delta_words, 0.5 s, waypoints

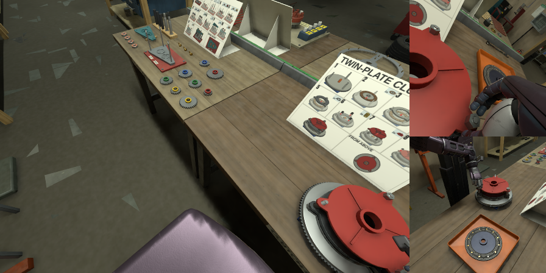R 424 457 -37, -1 100 0, 99 1 14, 28, tips 13 19 104, 19 59 106, 6 60 105, -8 34 55, -18 33 49. Base. Head 50 55. Camera 1431, 0 82 58, 100 0 0

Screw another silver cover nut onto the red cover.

R left 2 near 2 ccw 45 tipleft 1 open 1t500500500i501500500m500500500r500500499l500500501 B500500500
